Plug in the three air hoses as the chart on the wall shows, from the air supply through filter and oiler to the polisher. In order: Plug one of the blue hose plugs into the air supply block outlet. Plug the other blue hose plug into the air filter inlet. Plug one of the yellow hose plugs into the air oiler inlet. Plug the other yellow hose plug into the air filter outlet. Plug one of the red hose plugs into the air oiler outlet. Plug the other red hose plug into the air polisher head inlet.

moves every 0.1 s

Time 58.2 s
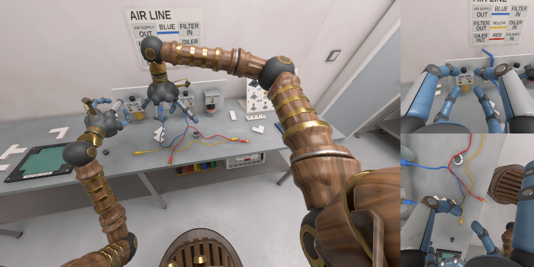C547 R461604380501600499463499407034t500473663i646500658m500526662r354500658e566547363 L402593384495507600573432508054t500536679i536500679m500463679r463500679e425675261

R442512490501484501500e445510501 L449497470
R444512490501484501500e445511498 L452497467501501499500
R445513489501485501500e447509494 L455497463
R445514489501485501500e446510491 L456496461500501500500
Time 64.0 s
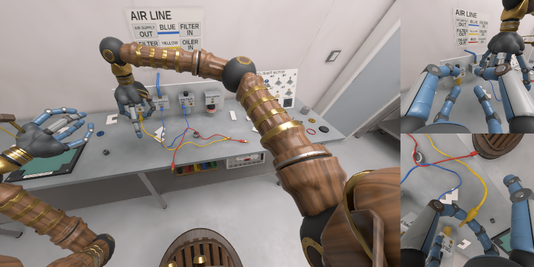C547 R432604379499600500402499480010t500485662i615500677m500515661r384500676e536545360 L383588356537504593567430476054t500536679i536500679m500463679r463500679e406670259

R517490517499541499500 L552497501500515500500
R516491516499539499500e506495500 L549497501500514501500
R514493514500534500500e507493500 L542497501500512501500
R512494511500528500500e506496500 L535497500500510500500
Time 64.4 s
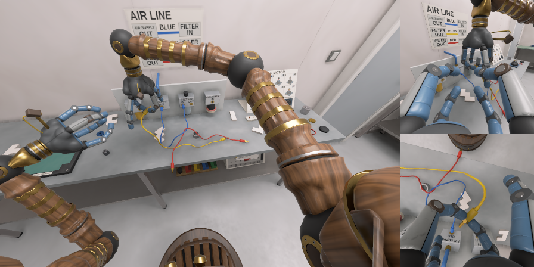C547 R440600387499600499408500540010t500485662i615500677m500515661r384500676e541542361 L406587357556505583561430463054t500536679i536500679m500463679r463500679e408671261

R509495507500521500500e503498500 L525498500500508500500
R506496505500514500500e501500500 L517499500500506500500
R504498502500507500500 L509499499
L503499499
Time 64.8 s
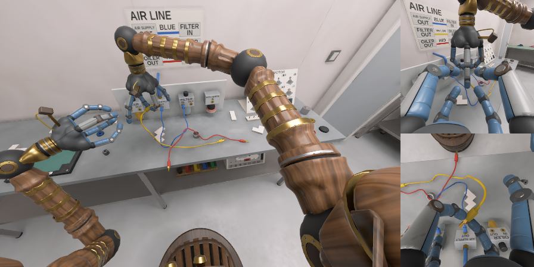C547 R443599390499600500424500565010t500485662i615500677m500515661r384500676e542541361 L416587357564505577557430457054t500536679i536500679m500463679r463500679e409670262

R502499499
hold
hold
hold
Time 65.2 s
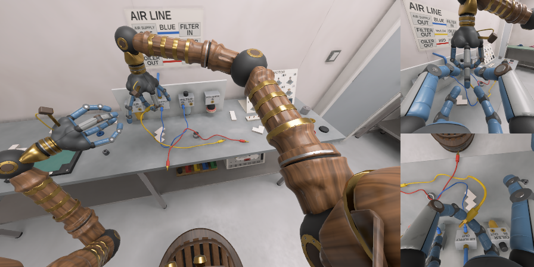C547 R443599390499600500424500565010t500485662i615500677m500515661r384500676e542541361 L416587357564505577557430457054t500536679i536500679m500463679r463500679e409670262

hold
hold
hold
L508501507502500499500
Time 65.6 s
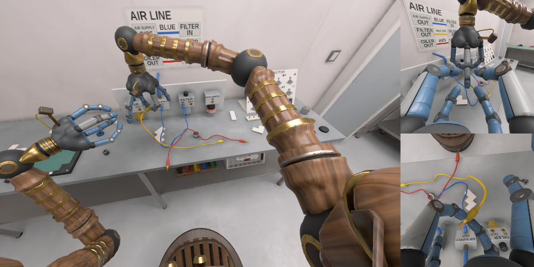C547 R443599390499600500424500565010t500485662i615500677m500515661r384500676e542541361 L416587357564505577557430457054t500536679i536500679m500463679r463500679e409670262

L516504515503500498500
L523506524503500497500
L527505530503500498500
L531503533
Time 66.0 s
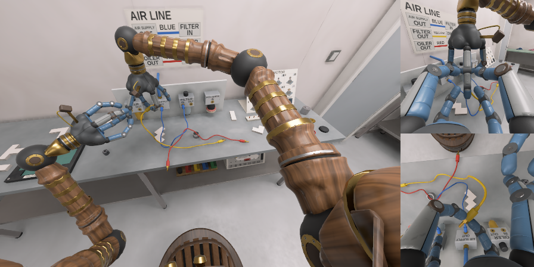C547 R443599390499600500424500565010t500485662i615500677m500515661r384500676e542541361 L424589367565499576554430453054t500536679i536500679m500463679r463500679e415672263

L530502533
L527502528
L522505523t500497500i497500500m500503500r503500500
L516510517t500497499i496500499m500504499r504500499
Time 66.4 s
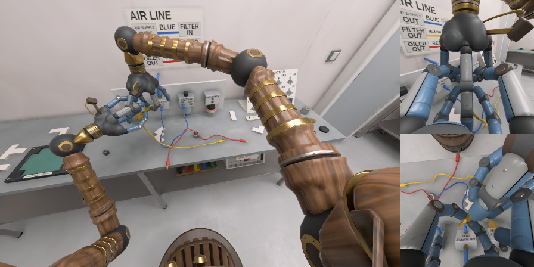C548 R443599390499600500424500565010t500485662i615500677m500515661r384500676e542541360 L435591380565499576554430453053t500536679i536500679m500463679r463500679e417671267

L512515511t500490496i485500494m500514494r514500494
L508515506t500496500i496500500m500504500r504500500
L505512503i498500501m500502501
L503506501t500503502i505500503m500496503r496500503
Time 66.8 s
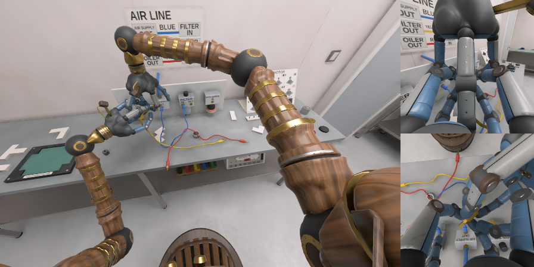C547 R443599390499600500424500565010t500485662i615500677m500515661r384500676e542541361 L439597384564499576554430453040t500530678i529500678m500470678r470500678e421673264

Lt500492497i488500495m500512495r512500495
Lt500499501i500500501m500501501r501500501
Lt500496498i493500497m500506497r506500497
Lt500502502i504500503m500496503r496500503
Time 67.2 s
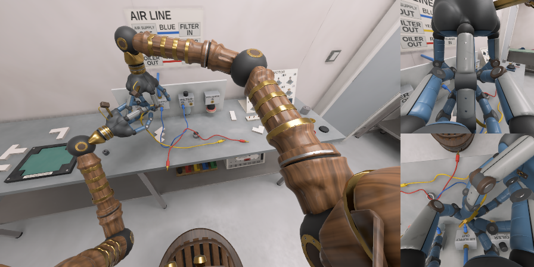C548 R443599390499600500424500565010t500485662i615500677m500515661r384500676e542541361 L439598384564499577554430453032t500526677i524500677m500475676r475500676e421673264

Rt500516487m499477481r501500501 Lt500497501i499500502m500501502r501500502
hold
Lt500496501i496500501m500504501r504500501
Lt500495500i495500500m500505500r505500500
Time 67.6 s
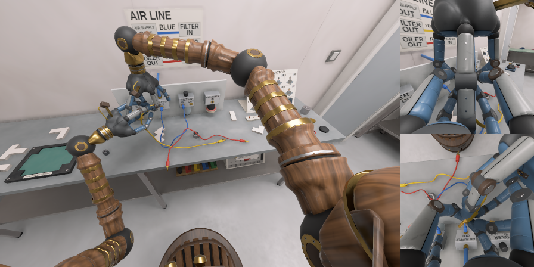C548 R443599390499600500424500565010t500485661i615500677m499515662r385500677e542541361 L439597384564499577554430453029t500524679i524500679m500476679r476500679e421673264

Lt500494500i494500500m500506500r506500500
Lt500494499i494500499m500506499r506500499
Lt500494499i493500499m500506499r506500499
Lt500494499i493500499m500501499r506500499
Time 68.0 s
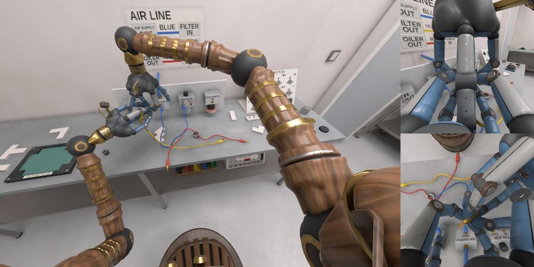C548 R443599390499600500424500565010t500485661i615500677m499515662r385500677e542541361 L439597384564499577554430453018t500518679i518500679m500480679r482500679e421673264

Lt500494499r502500500
Lt500494500i499500500r499500500
Lt500494500i499500499
Lt500494497i490500495m500509496r510500495
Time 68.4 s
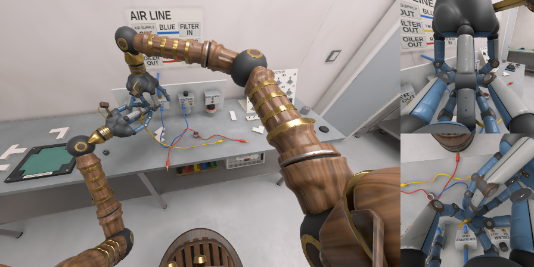C548 R443599390499600500424500565010t500485662i615500677m499515662r385500677e542541361 L439597384564499576554430453015t500514680i517500680m500479679r481500679e421673264

Rm501477482 L502500500t500485490i475499485m500524486r525500486
Lt500476482i464499474m500537474r536500475
Lt500474480i462499471m500539471r538499472
Lt500475481m500538472
Lt500476482r536498473
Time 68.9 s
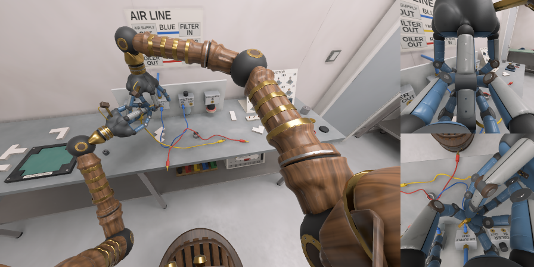C548 R443599390499600500424500565010t500486662i615500677m499515662r385500677e542541361 L439597384564499576554430453011t500512678i514501678m500481678r485501678e421673264

Li463498472
hold
Rt500512490m501481486
R502498500t500504497m500493496
Rt500499500m500500501
R503498501m500501500
R504498502t500499499m500502499
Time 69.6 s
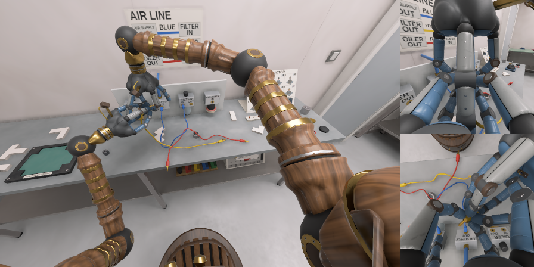C548 R443599391499600500424500565014t500483663i615500677m500517664r385500677e542541361 L439598384564499577554430453011t500512678i514501678m500481678r485501678e422673264

R507498505t500498499m500502499
R510495509t500494499i506500497m500505499r494500497
R512488511t500490500i516500491m500509500r483500491
R511480510t500492501i517500491r480500488e502489497 Lt500476483i464497472r536497473
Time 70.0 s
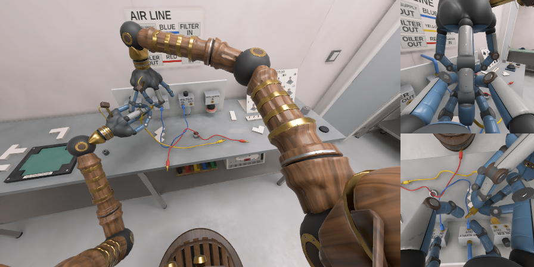C548 R447595395499600499424500565028t500476662i625500672m500523662r375500672e544540361 L439598384564499577554430453011t500512678i514501678m500481678r485501678e421673264

R508471506i517500490r481500488
R505465502i513500491r485500490
R501464498501500500500i512500490r490500492 Lt500480486i468497478m501534477r532497478
R501469495501501500500i509500493r493500495 Lr532496478
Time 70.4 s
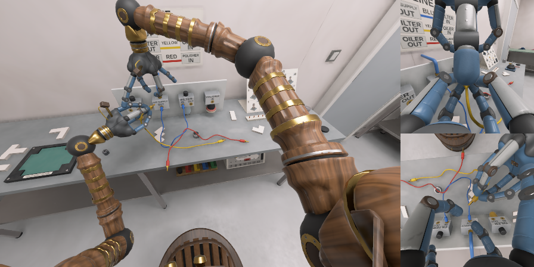C547 R448581396499600500424499565034t500473663i641500661m500527662r357500660e544533359 L439597384564499577554430453011t500512678i514501678m500481678r485501678e421673264

R519489496500504500500i506500495e516493500
R539510499500507500500e539503506 Lm501534476
R553521501500508500500r499500499e551509507
R556523501499508500500e552511505
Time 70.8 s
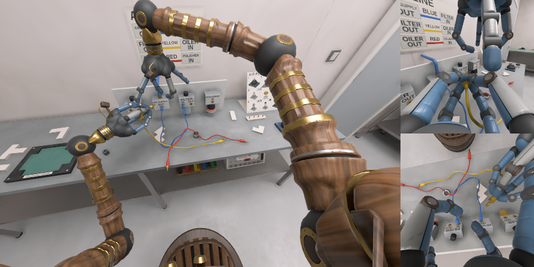C548 R465585396499600501431499572034t500473663i645500658m500527663r355500658e558532360 L439597384564499577554430453011t500512678i514501678m501481678r485501678e421673264

R555522500499509500500e552512502
R555522499499509500500e552512499
R555523499499509500500e551512496
R555522500499509500500e550512493
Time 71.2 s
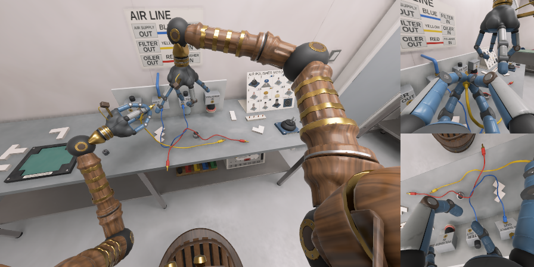C547 R489595396499600501442498581034t500473663i646500658m500527663r354500658e583537359 L439597384564499577554430453011t500512678i514501678m501481678r485501678e421673264

R555522500499509500500e547512491
R555522500499508499500e546514489 Lt500480487i468496478
R553523500500508499500e544514487
R551525500500509500500e542513485 Lm501535475
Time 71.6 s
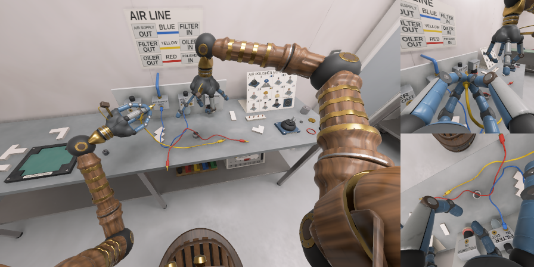C548 R512606396499600501453498588034t500473663i646500658m500527663r354500658e604542353 L439597384564499577554430453011t500512678i514501678m501481678r485501678e421673264

R549529500499508500500e539517485
R547533501499507500500e534520486
R542539502500507499500e529522487
R536544502500506499500e525524488
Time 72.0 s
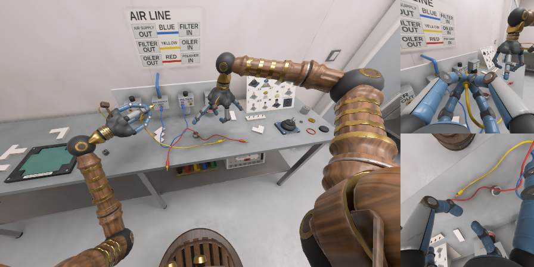C547 R532622397499600501463499593034t500473663i646500658m500527663r354500658e621549346 L439597384564499577554430453011t500512678i514501678m501481678r485501678e421673264

R527546503500504500500e516526493
R519546504500503500500e509526497
R511542503e503523500
R505535502 Lt501481487i468495477m500536474r532496478
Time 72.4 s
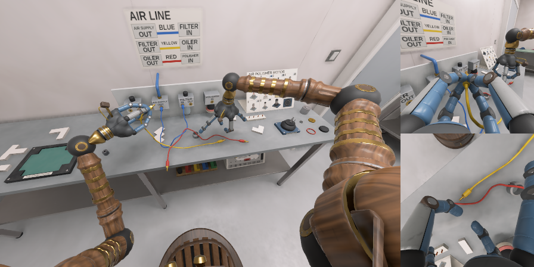C547 R540642399499600500466500594034t500473663i646500658m500527663r354500658e627560343 L439597384564499577554430453011t500512678i514501678m501481678r485501678e421673264

R501525501
R500516501
R500508500
hold
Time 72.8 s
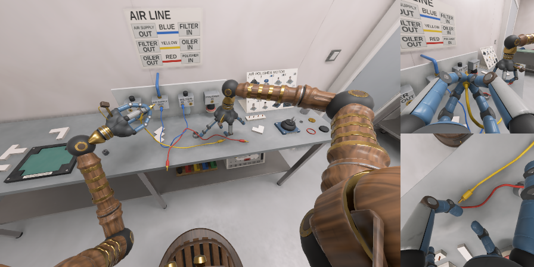C548 R540649399499600500466500594034t500473663i646500658m500527663r354500658e627565343 L439597384564499577554430453011t500512678i514501678m501481678r485501678e421673264

hold
hold
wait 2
R498499499 Lt501482488m501537473r531495478
R497499499
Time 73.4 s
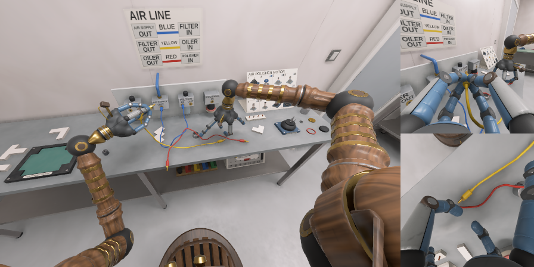C547 R540648399499600500466499594034t500473663i646500658m500527663r354500658e626565343 L439597384564499577554430453011t500512678i514501678m501481678r485501678e421673264

hold
hold
hold
R500508493500498500500
R500519487500495500500
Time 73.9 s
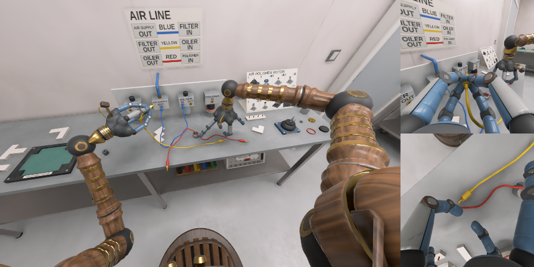C547 R540650399499600500465500594034t500473663i646500658m500527663r354500658e627566343 L439597384564499577554430453011t500512678i514501678m501481678r485501678e421673264

R500526485501493500500e501512499
R500528486501493500500 Le499499499
R500525490500496500500
R500521494500498500500t500503500m500498500
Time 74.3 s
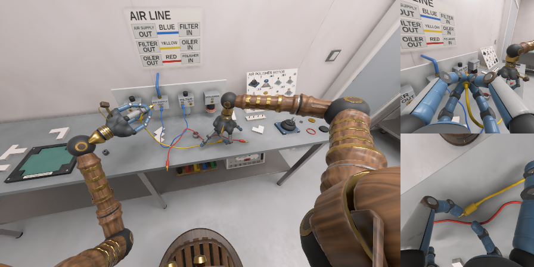C547 R540662394499600501457499590034t500473663i646500658m500527663r354500658e628572342 L439598384564499577554430453011t500512678i514501678m501481678r485501678e420673264

R499513497t500505500m500495500
R499505499 Lt501482488i468494478m501538472
R500501499t500505500m500495500
R500501499t500505500m500495500
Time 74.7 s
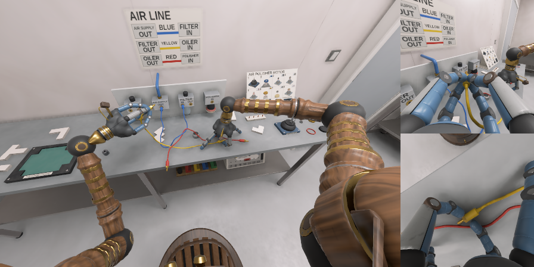C547 R539666393499600501456499590024t500478663i646500658m500522663r354500658e628574342 L439598384564499577554430453011t500512678i514501678m501481678r485501678e420673264

R499501499t500505500m500495500
R499501499t500505500m500495500 Lt501483488m501537472r531494478
Rt500505500m500495500
R500498499t500503498m500496497
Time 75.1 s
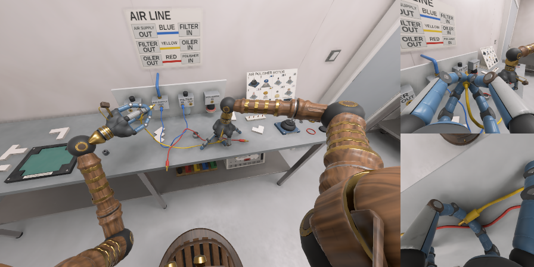C547 R539667393499600501456499590014t500484663i646500658m500518663r354500658e627575342 L439598384564499577554430453011t500512677i514501678m501481678r485500678e420673264

R500497499t500510493i495500504m500485489r505500504 Lt501483489
R499495499t500516487i492500506m500475480r508500506
R499484498t500518486i492500506m500473478r508500506
R499471498i492500506r508500506
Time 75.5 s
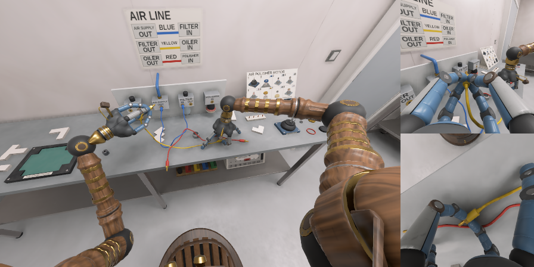C548 R539664393499600501456499590011t500486662i639500663m500516662r361500663e628573342 L439598384564499577554430453011t500512677i514501678m501481678r485500678e420673263

R499458499i492500506r508500506e500478501
R497451499t500516487i492500505r508500505e497473502 L497500498500499500500
R492447500500499500500i492500505r508500505e492472505 L489503500499494500500t501483489
R486446501499498500500i492500505r508500505e488472507 L479506503498487500500t501483489
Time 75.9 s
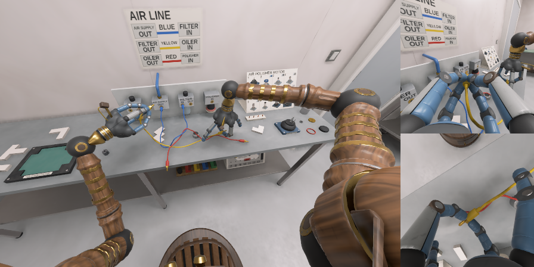C547 R538643393499600501456498590010t500487662i630500669m500516662r370500669e628562342 L437598385561499579556430456011t500512677i514501678m501481678r485500678e421673263

R477446503499497500500i493500504r507500504e480474512 L467510505497481500500t501484489i468493477
R469447503500496500500i493500504r507500504e473474515 L458513507497476501500t501482488i466493475m501539470r533494476
R462451503500495499500i493500504r507500504e466475518 L454515509496473501500t501480487i463494472m501542467r536494473
R456455503500495499500e459478520 L453518510496471501500t501480487m501541468
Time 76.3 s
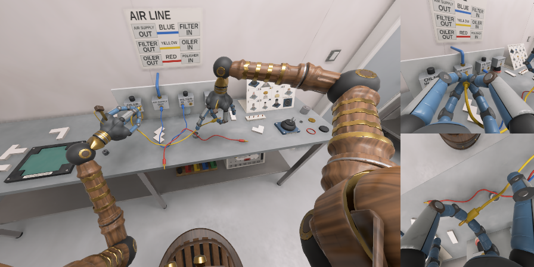C547 R527623395499600501452499587010t500487662i622500673m500516662r377500673e618549347 L422603389537503593566429476011t500512677i514500678m501481678r485500678e426676257

R450461502500494500500i494500503r506500503e455482520 L453522513496471501500t501480487m501540469
R447468501500494500500e452485519 L455526515496473501500t501480487i464493473
R446474500500494500500e450489518 L462529518497477501500t501480487
R446477500500494501500e450492516 L470531519498482501500t501481487
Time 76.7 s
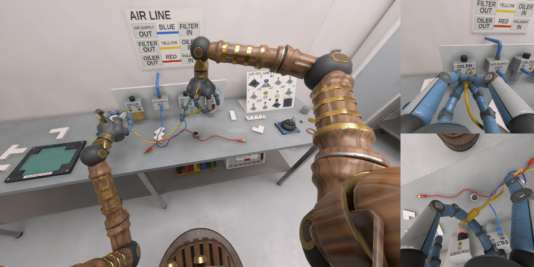C547 R503606396500600500443500582010t500487662i616500677m500516662r384500677e598542356 L399616397494510599570429511011t500511677i514500678m501481678r485500678e430677254

R452483499500494501500e456495512 L480532520499488501500t501481487
R460488499501495500500e461497509 L488530518499493501500t501481487
R471492499501497500500e471499506 L495524514t501481487
R481493499e481499503 L499516510t501481487m500541468
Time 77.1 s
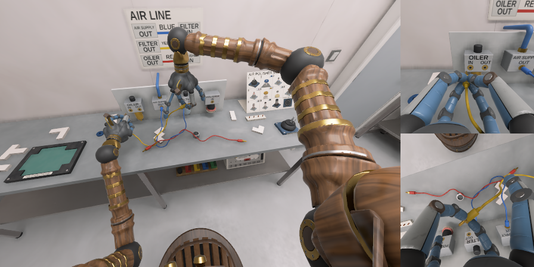C548 R486601397500600500437500578010t500487662i616500677m500516662r384500677e581540360 L393627405483511598569430520011t500511677i514500678m501481678r485500678e432677253

R492496499500499501500 L500508505t502481487
Lt502481487
Lt502481487
Lt502481487
